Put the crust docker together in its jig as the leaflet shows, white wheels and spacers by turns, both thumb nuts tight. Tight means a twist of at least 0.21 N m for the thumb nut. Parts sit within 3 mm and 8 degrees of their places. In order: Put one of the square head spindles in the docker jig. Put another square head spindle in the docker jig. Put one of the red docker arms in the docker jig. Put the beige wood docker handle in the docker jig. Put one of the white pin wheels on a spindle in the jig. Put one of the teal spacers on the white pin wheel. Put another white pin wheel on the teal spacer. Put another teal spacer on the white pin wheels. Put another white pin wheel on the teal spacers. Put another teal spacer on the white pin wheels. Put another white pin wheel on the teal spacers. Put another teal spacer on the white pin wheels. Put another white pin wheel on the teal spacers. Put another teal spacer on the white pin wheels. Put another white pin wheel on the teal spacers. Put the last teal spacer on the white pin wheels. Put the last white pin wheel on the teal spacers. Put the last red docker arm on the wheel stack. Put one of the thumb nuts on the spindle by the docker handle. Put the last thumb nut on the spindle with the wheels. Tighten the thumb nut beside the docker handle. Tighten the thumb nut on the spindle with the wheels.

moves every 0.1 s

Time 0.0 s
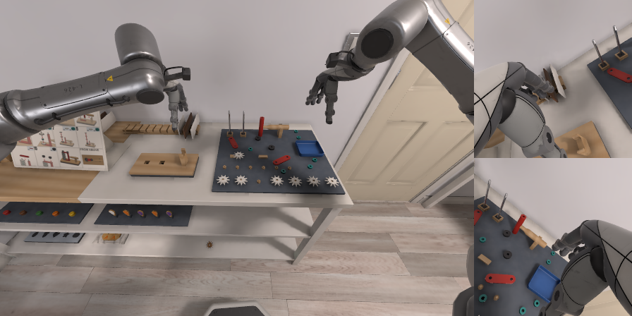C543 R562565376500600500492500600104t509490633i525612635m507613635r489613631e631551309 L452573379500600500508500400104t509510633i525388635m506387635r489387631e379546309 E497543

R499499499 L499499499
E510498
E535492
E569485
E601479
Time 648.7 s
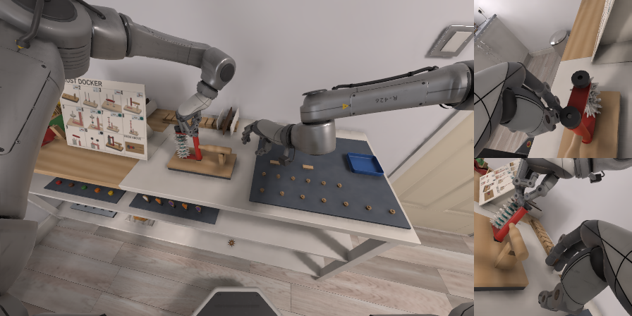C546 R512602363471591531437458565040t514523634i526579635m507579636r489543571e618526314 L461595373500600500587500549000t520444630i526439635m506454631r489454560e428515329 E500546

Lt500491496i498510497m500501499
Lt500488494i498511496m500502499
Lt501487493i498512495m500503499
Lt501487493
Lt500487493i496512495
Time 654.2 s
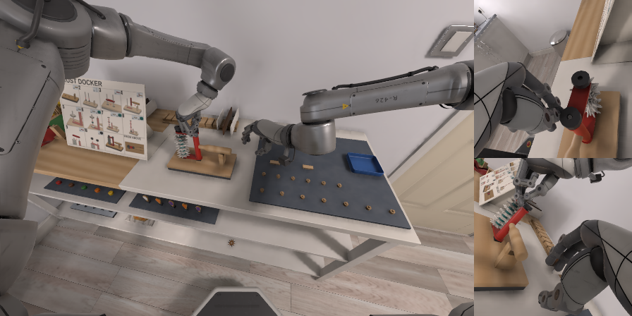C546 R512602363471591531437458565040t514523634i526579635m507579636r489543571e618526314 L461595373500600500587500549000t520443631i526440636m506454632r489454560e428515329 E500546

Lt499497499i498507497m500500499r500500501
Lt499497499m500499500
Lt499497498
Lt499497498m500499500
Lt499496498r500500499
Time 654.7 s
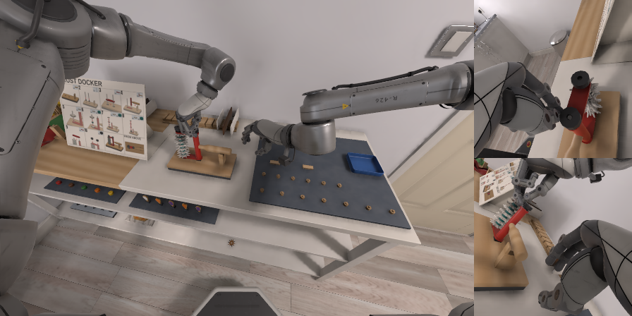C546 R512602363471591531437458565040t514523634i526579635m507579636r489543571e618526314 L461595373500600500587500549000t520443630i526440635m506452632r489454561e428515329 E500546

Lt500495499m500503500
Lt499495498i498508497m500501500
Lt500495498
Lt500495497
Lt500493497i498509497m500503499
Lt500493497
Lt500493497
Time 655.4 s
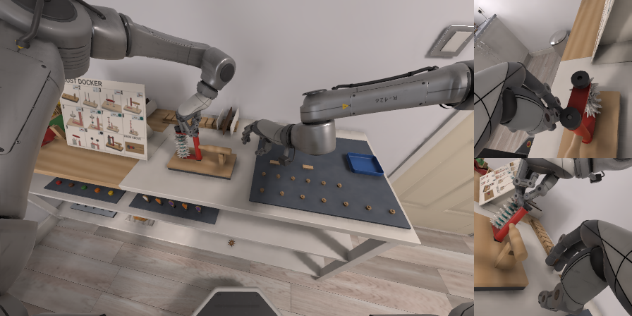C546 R512602363471591531437458565040t514523634i526579635m507579636r489543571e618526314 L461595373500600500587500549000t520443631i526440636m506454632r489454560e428515329 E500546

Lt500493497
Lt500493497
Lt500493497
Lt500493497
Lt500493497
Lt500493497
Lt500493497
Lt500493497
Lt500493497
Lt500493497
Lt500493497
Lt500493497
Lt500493497
Lt500493497
Lt500493497
Lt500493497
Lt500493497
Lt500493497
Lt499503500i499505498m500496501
Lt500493496i498510496m500502499
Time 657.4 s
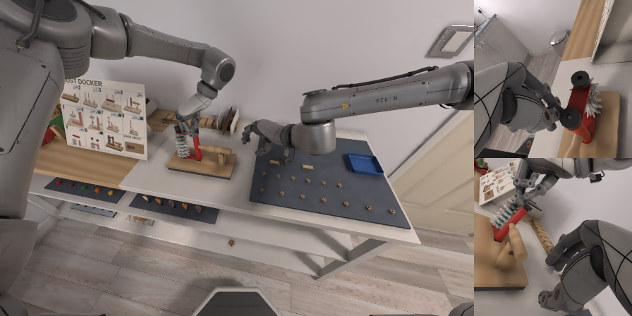C546 R512602363471591531437458565040t514523634i526579635m507579636r489543571e618526314 L461595373500600500587500549000t520443631i526440636m506453632r489454560e428515329 E500546

Lt499500500i498506498m500497501r500500501
Lt500491496i497510496m499504499
Lt499497499i498507498m500500501
Lt499500500i499506498m500497501
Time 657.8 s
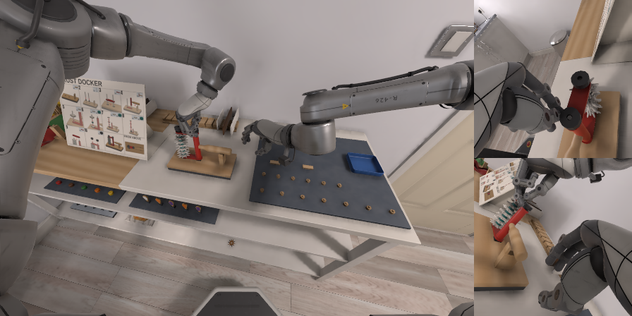C546 R512602363471591531437458565040t514523634i526579635m507579636r489543571e618526314 L461595373500600500587500549000t520443631i526440636m506454632r489454561e428515329 E500546

Lt499501500
Lt499497499i498507497m500501500
Lt499498499m500499500
Lt500495498m500503499
Lt500495498r500500499
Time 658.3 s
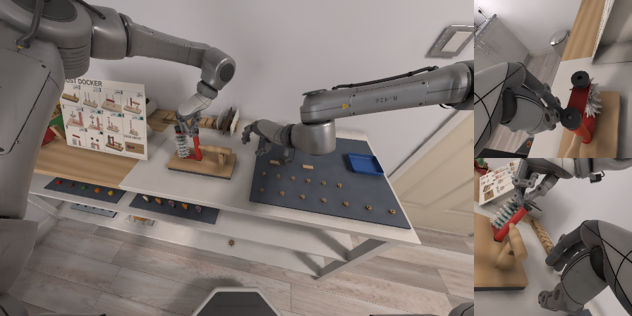C546 R512602363471591531437458565040t514523634i526579635m507579636r489543571e618526314 L461595373500600500587500549000t520444631i526440635m506453632r489454561e428515329 E500546

Lt500495498m500502500
Lt500496498
Lt500496498
Lt500496499
Lt500496499
Lt500496499
Lt500496498
Lt500496498
Lt500496498
Lt500496498
Lt500496498
Lt500496498
Lt500496499
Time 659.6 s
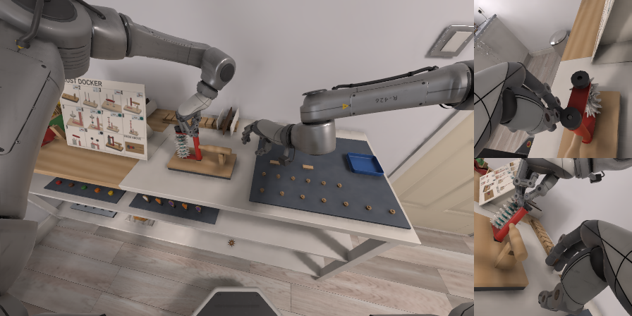C546 R512602363471591531437458565040t514523634i526579635m507579636r489543571e618526314 L461595373500600500587500549000t520444631i526440635m506454632r489454560e428515329 E500546

Lt500496499
Lt500496499
Lt500496498
Lt500496498
Lt500496498
Lt500496498
Lt500496498
Lt500496498
Lt500496499
Lt500496499
Lt500496499
Lt500496498
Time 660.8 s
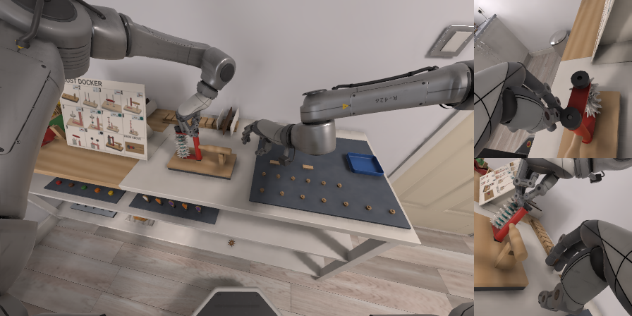C546 R512602363471591531437458565040t514523634i526579635m507579636r489543571e618526314 L461595373500600500587500549000t520444632i526440635m506454632r489454560e428515329 E500546

Lt500496498
Lt500496498
Lt500496498
Lt500496498
Lt500496498
Lt500496499
Lt500496499
Lt500496498
L499499498t500495498
L499500497t500495498
L499500496t499502500i499505498m500495501r500500501e502498500
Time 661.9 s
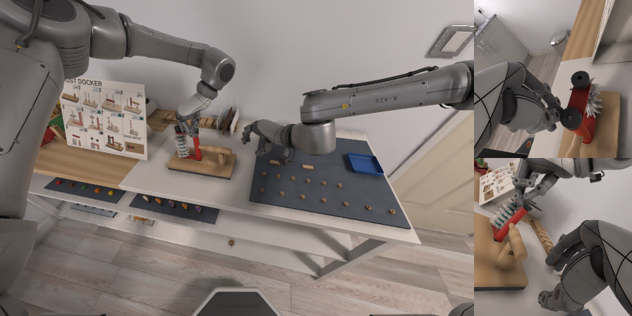C546 R512602363471591531437458565040t514523634i526579635m507579636r489543571e618526314 L461595372500600500587500549000t520444632i526440635m506454632r489454560e427515329 E500546

L499499495t499503501i499504499r500501502
L499499494t499500500i499505499m500496501r500501503
L499500494t500491496i498509497m500502499r500500501
L499499494t501488494i497510496m500504498
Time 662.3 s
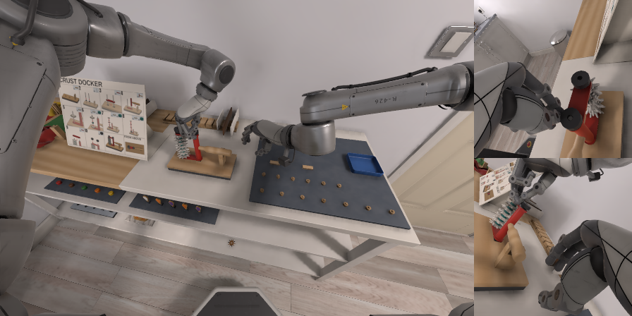C546 R512602363471591531437458565040t514523634i526579635m507579636r489543571e618526314 L460595371500600500587500549000t519445632i526441636m506451633r489455562e427514329 E500546

L499499494t500489495
L499499494t500488494i497511496m500503498
L498499494t501486493i498512495m500503498
L498499494t501487493
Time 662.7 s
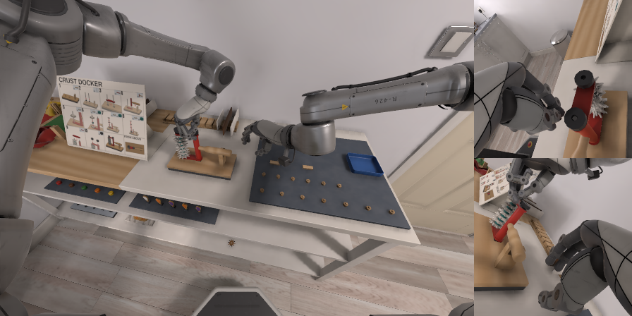C546 R512602363471591531437458565040t514523634i526579635m507579636r489543571e618526314 L460595368500600500587500549000t520443631i526441636m506453631r489454562e426513328 E500546

L499499494t500490495i497511496m499501500
L499499495t500491496i497509496m499500500
L499500495t500490495i497510496m499501500
L499500494t501487493i497512495m500502498
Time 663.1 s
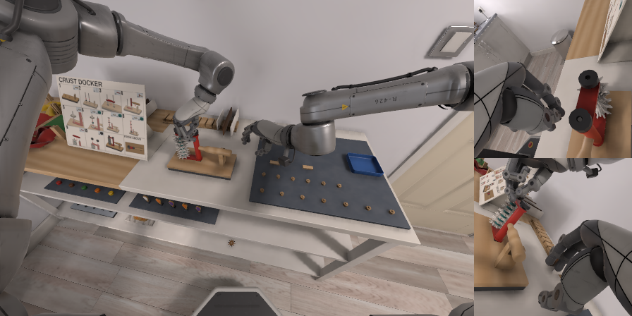C546 R512602363471591531437458565040t514523634i526579635m507579636r489543571e618526314 L460595367500600500587500549000t520443631i526441635m506454631r489454562e425512328 E500546

L499499494t501484492i497513495m500503498
L499499495t501485492m500503498r500500499
L499499495t501485492
L499499495t500489494i496511495m500501500
